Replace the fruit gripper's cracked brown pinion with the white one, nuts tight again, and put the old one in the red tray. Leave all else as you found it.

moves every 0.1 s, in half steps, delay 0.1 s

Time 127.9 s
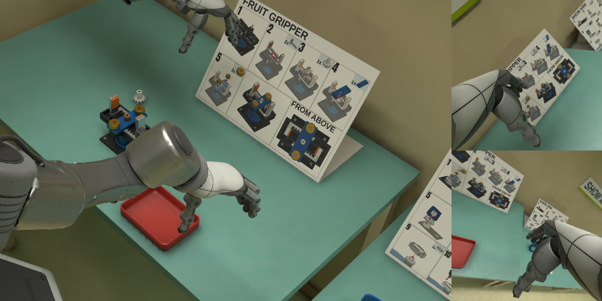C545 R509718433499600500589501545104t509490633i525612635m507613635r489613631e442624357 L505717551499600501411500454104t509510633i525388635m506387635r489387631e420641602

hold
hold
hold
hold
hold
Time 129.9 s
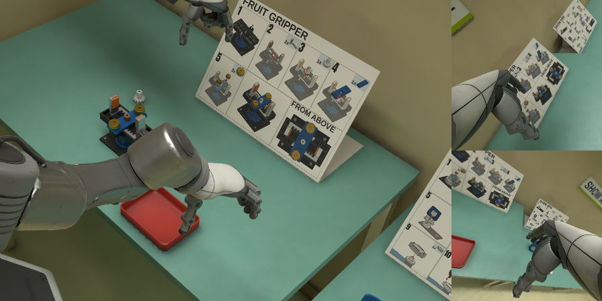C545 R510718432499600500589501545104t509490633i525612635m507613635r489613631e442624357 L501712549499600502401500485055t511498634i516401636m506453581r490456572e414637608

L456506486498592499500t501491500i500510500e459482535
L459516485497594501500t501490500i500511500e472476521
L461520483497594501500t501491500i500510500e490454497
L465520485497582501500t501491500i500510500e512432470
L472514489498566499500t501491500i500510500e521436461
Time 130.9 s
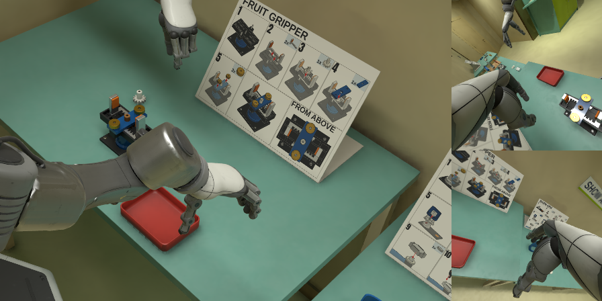C545 R510718433499600500589501545104t509490633i525612635m507613635r489613631e442624357 L482722543502600501478500597020t514476634i517428635m507453580r490456571e411639612

L455530477499594504500t500493499i500506499e543576465
L454530479499594502500t502475493i503524492m500500497r500500498e543558457
L453532483501596503500t500499500i499499500m500501500r500500501e546548448
L452536485501596503500t499505502i499491502m500500501r500500501e546542443
L455536483501594503500e545536439
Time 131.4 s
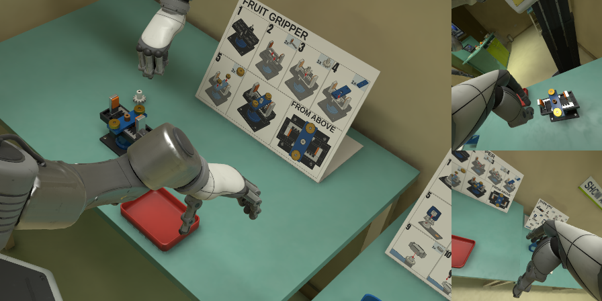C545 R510718432499600500589501545104t509490633i525612635m507613635r489613631e442624357 L471731538502600499560500580010t515469633i517432635m507453580r490456571e421654602

L457536484501594503500t499504501e544528436
L457536484501594503500e542524436
L457536482504594501500e537522436
L457538482504594501500e532522439
L458540486502594501500e525516449
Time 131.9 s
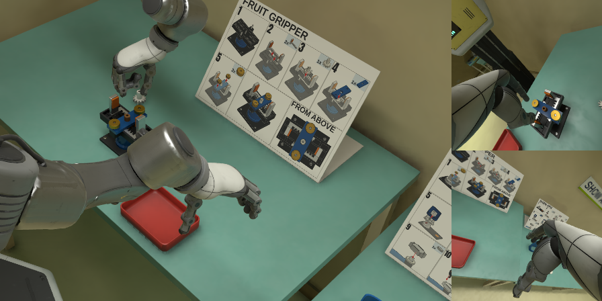C545 R510718433499600500589501545104t509490633i525612635m507613635r489613631e442624357 L461741534500600498600500506017t515472634i517427636m507453581r490456571e430660588

L458544486502590501500
L462544488503582499500
L470542488502562501500
L482536492502534501500
L490526497
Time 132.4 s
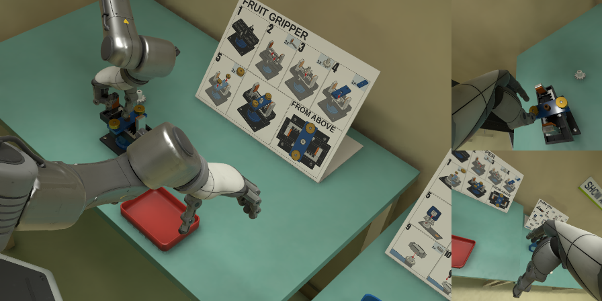C545 R510718432499600500589501545104t509490633i525612635m507613635r489613631e442624357 L454752531499600499585501447017t515473634i517427636m507453581r490456571e433666580

L494510500501502498500
hold
hold
hold
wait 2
L496498501
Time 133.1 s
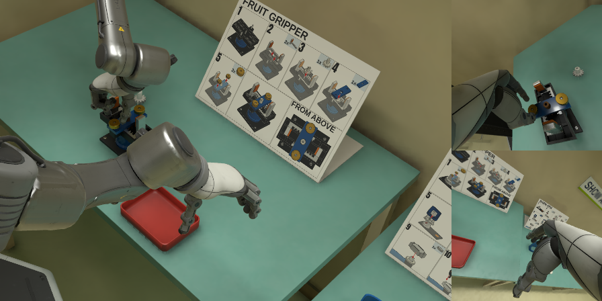C545 R510718432499600500589501545104t509490633i525612635m507613635r489613631e442624357 L454753531500600499584500446017t515473634i517427636m507453581r490456571e433667580

hold
hold
L497498501
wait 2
L496500501500502500500
L496504501
L496508499
L496512499
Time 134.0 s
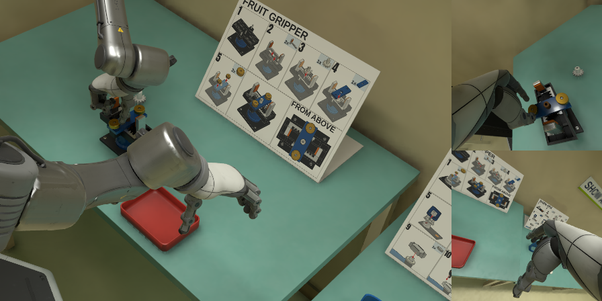C545 R510718432499600500589501545104t509490633i525612635m507613635r489613631e442624357 L453754530499600500584500445017t515473634i517427636m507453581r490456571e433667579

L496514501
L497516501
L497516501
L497512501e502504492
L497506501
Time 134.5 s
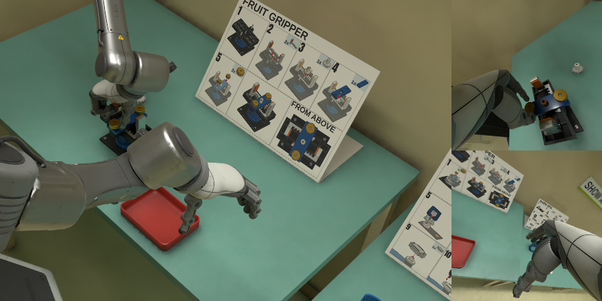C545 R510718432499600500589501545104t509490633i525612635m507613635r489613631e442624357 L453759531499600500584500445017t515473634i517427636m507453581r490456571e433670578

L499502502
hold
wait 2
Lt501496500i500504500
L496500499498498499500t501495500i500506500
L498500499t501495500i500506500
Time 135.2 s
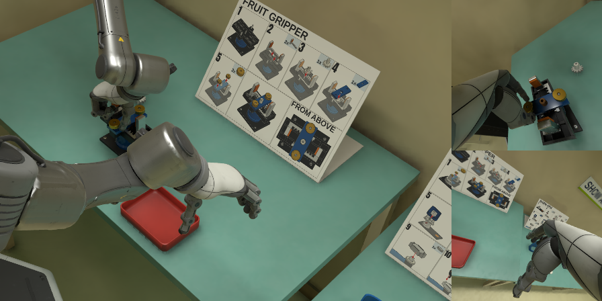C545 R510718432499600500589501545104t509490633i525612635m507613635r489613631e442624357 L454759531499600499584500445014t515471634i517428636m507453580r490456571e433670578

L498498499500498500500t500498500
L498498499500496500500t500493498i501509497m500500499r500500499
L498498499500494500500t501484495i502518494m500500496r500500497
L497498501500482500500t502478493i504524491
L497498501500466500500t502479493m500500497r500500497
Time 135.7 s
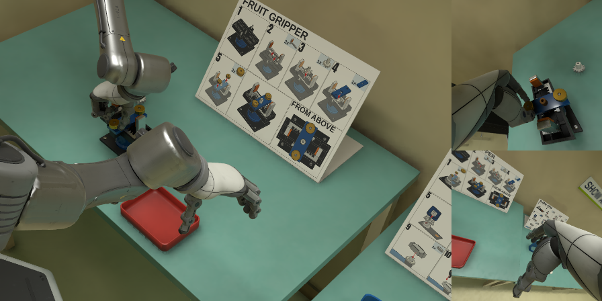C545 R510718433499600500589501545104t509490633i525612635m507613635r489613631e442624357 L454759530499600499586500450009t516467634i516431636m507452578r490456570e432670579

L497498501500458500500t502478493i504524491m500500497r500500497
L498498499500458500500t502478492m500500497r500500497
L498498499500458500500t502478493m500500497r500500497
L498498499498456499500t501478493m500500497r500500497e489504520
L496498499498448499500t501479493m500500497r500499497
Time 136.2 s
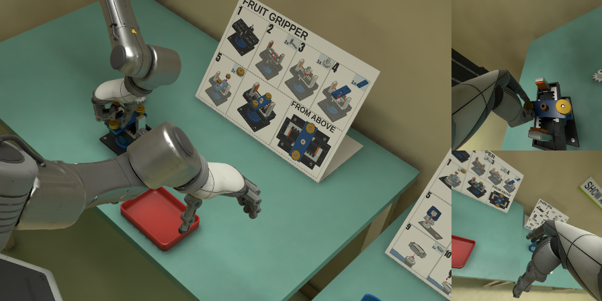C545 R510718433499600500589501545104t509490633i525612635m507613635r489613631e442624357 L453759531499600499599500485009t516467634i516432635m507452574r490456565e430672584

L497496501500438500500t501479493m500500497r500499497
L497496501500424500500t501478492m500500497
L498498499499412497500t501479493m500500497r499499498e462506559
L498498499499404497500t501479493m500499497
L497498501498398499500t501479493r500499499
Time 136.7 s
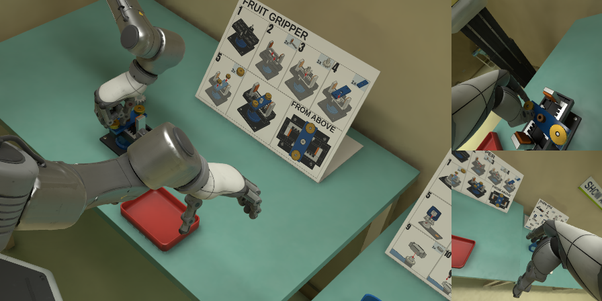C545 R510718433499600500589501545104t509490633i525612635m507613635r489613631e442624357 L452759530501600500586499550009t516467634i516432635m507452569r489455561e421674598

L499498502498398499500t501479493r500499499e439502571
L499498502498404499500t501479493
L499498502499416497500t501479493
L499500502499426497500t501479493
L499500502499430497500t501479493
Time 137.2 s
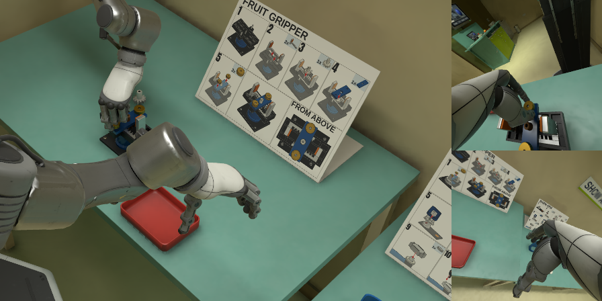C545 R510718432499600500589501545104t509490633i525612635m507613635r489613631e442624357 L452759530500600501518499598009t516467634i516432635m507451567r489454560e406673613

L499498504499432497500t501479493
L497498501499432497500t501479493
L497500501499428497500t501479493
L497498501499424496500t501478492
L497498501501418496500t500478493
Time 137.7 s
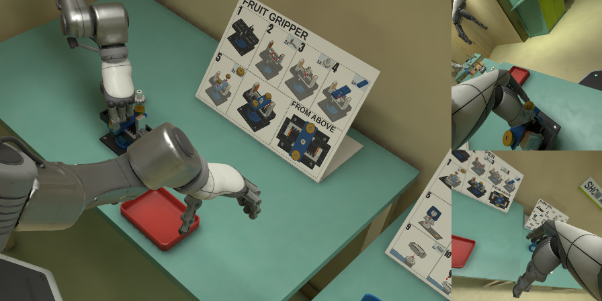C545 R510718432499600500589501545104t509490633i525612635m507613635r489613631e442624357 L452759529499600501455499589010t516467634i516432635m507451567r489454560e390687620

L499498502501414496500t500478492
L499498502501410498500t500479492
L500498500501404498500t500478492
L500498500503398499500t500478492
L497500501503394499500t501477493i504522492
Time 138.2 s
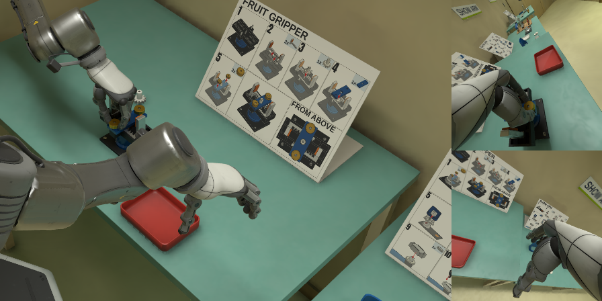C545 R510718432499600500589501545104t509490633i525612635m507613635r489613631e442624357 L452759528499600500404499527010t516468634i516433635m507451567r489454560e376719605

L497500501504396499500t501477493e506590382
L497498501504402499500t501477493
L496498501504412499500t501476492e521552389
L496498501504428501500t501476492
L499498497504442501500t501476492e498546384
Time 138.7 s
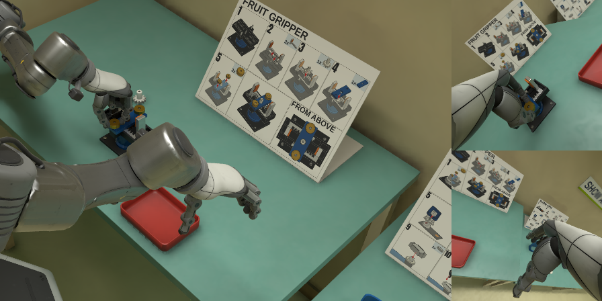C545 R510718432499600500589501545104t509490633i525612635m507613635r489613631e442624357 L453759529500600499419499442010t515469634i518433635m507451567r489454560e377737577

L499498497504450501500t501476492e461564328
L496498499504454501500t501476492i503520492e456552318
L494500498504470501500t501475492e478522386
Lt501475491
Lt501477492
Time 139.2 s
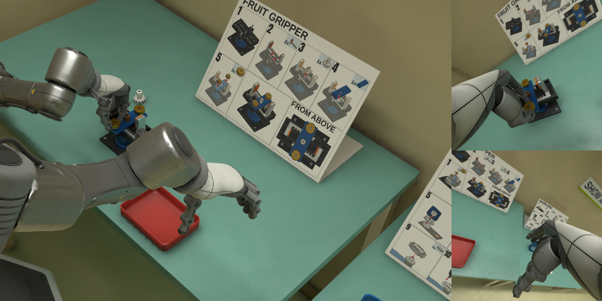C545 R510718432499600500589501545104t509490633i525612635m507613635r489613631e442624357 L454759529499600500446499416010t516468634i518433635m507451567r489454560e370746546

Lt501477492i503522492
Lt501482495i502517495
Lt500494499i500506499
Lt500501500i499500500
L497500501500502500500i500500499
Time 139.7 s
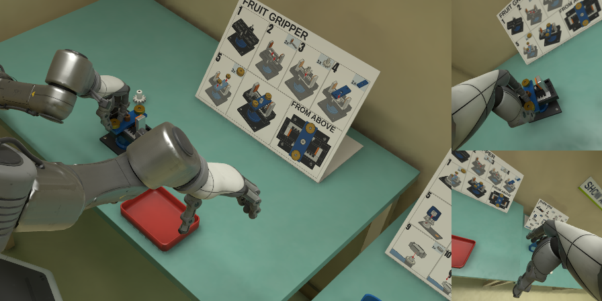C545 R510718432499600500589501545104t509490633i525612635m507613635r489613631e442624357 L454759529499600501445500416011t515469634i517432636m507451567r489454560e370746546

L497498501500508500500i500500499
L498494499500534500500t500501500i500499500
L498490499498566499500t499503500i500497500
L497488501498592499500t499504500i500497500e477488610
L497488503498606499500t500503500e480474634
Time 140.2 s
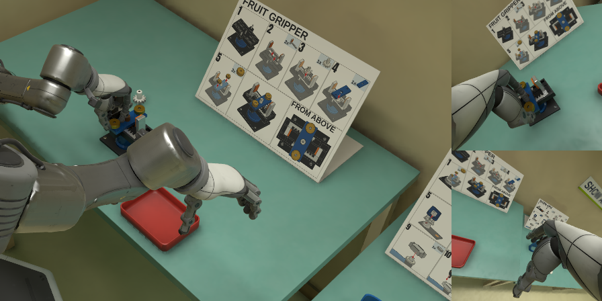C545 R510718432499600500589501545104t509490633i525612635m507613635r489613631e442624357 L453758528499600501421500439016t515472634i517429636m507451567r489454560e366746560

L497490503498612499500t500500499m500501505r500502505e486460642
L497494501498612499500t500499500i499499500m500502508e494444643
L496496501498612499500m500501509r500500507
L496496501496612501500m500500503r500501506
L497496503496614501500m500500502r500501505
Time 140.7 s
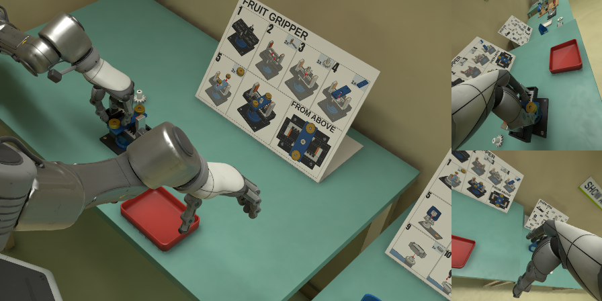C545 R510718432499600500589501545104t509490633i525612635m507613635r489613631e442624357 L452757528500600504407499536017t515473634i516426636m507453576r489455566e368729596

L497496503496612501500m500500502r500501504
L499494504495608503500m500501504e582384573
L499494502495606503500m500500502
L500494500495606503500m500500502e595412512
L500494500497608501500
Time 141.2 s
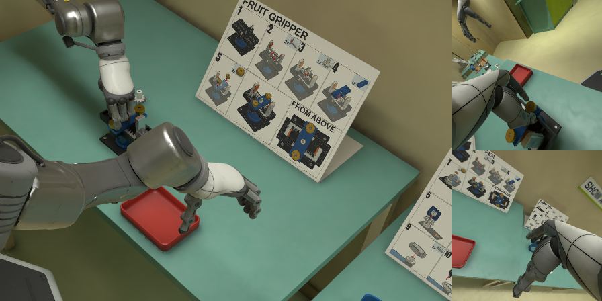C545 R510718433499600500589501545104t509490633i525612635m507613635r489613631e442624357 L452757530502600502481498598017t515473634i516426636m507454579r489456571e388702612

L498494499497610501500
L498494499499610504500
L498496499499612504500
L496496499499614502500
L496496501502612501500
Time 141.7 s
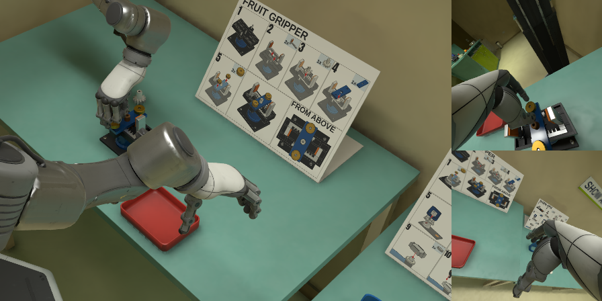C545 R510718432499600500589501545104t509490633i525612635m507613635r489613631e442624357 L452757530502600498573500568017t515473634i516426636m507454580r489456571e412691599

L497498501504612501500e573468425
L499500497502612501500e580432427
L497502497502610501500e580408427
L498506499504602501500e562422432
L499510502504584501500
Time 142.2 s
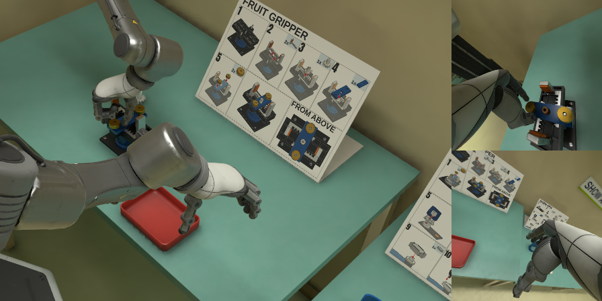C545 R510718432499600500589501545104t509490633i525612635m507613635r489613631e442624357 L453758530500600498596499474017t515473634i516426636m507453580r489456571e430675582

L499506502502550501500
hold
L497498501501504498500
hold
hold
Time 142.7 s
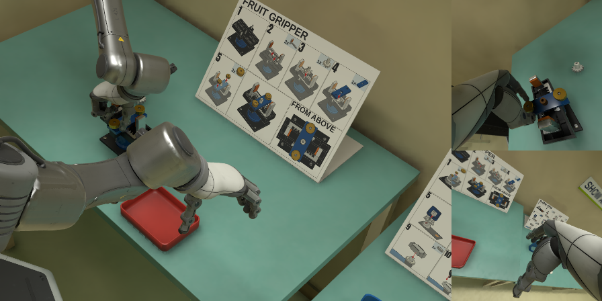C545 R510718433499600500589501545104t509490633i525612635m507613635r489613631e442624357 L454759530499600499584500445017t515473634i516426636m507454580r489456571e431674579

L497498501500498500500t500498500i500502500
Lt501495500i500505500
L495498503500498500500t501495500i500505500
L496498501500498500500t501495500i500506500
L497500501500496500500t500499500i500502500
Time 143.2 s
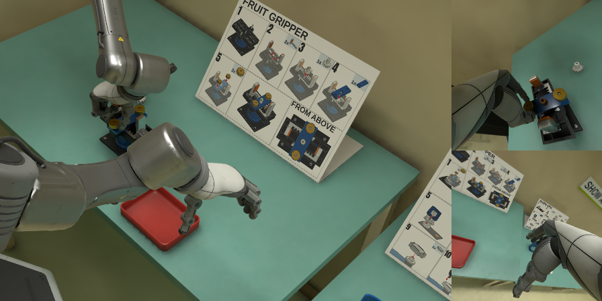C545 R510718432499600500589501545104t509490633i525612635m507613635r489613631e442624357 L453759530499600499584500446012t515469635i516430636m507453580r489456571e431674580

L497500501500492500500t501493498i501507498m500500499r500500499
L497500501500466500500t501487496i502513496m500500497r500500497
L496500501500434500500t501484495i502516495m500500496
L497498501500412500500t501485495i502515495r500500497e477512539
L497498501498400499500t501484496i502516495m500500497r500500497
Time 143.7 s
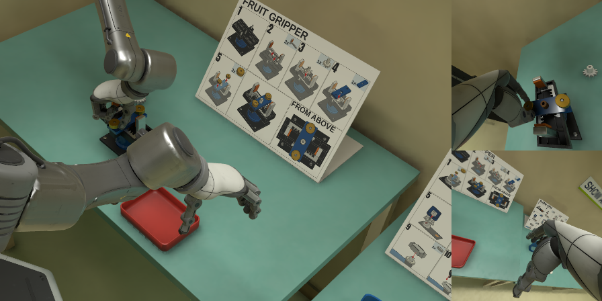C545 R510718432499600500589501545104t509490633i525612635m507613635r489613631e442624357 L453759531500600500598500478009t516468634i516432635m507453576r489456569e428676585

L497498501498396499500t501484496m500500497r500500497
L497498501498396499500t501485496m500500497r500499497e453512567
L497498501498396499500t501484495m500500497r500499497
L497498501498396499500t501484495m500500497r500499497
L497498501498398499500t501484495m500500497r500499497
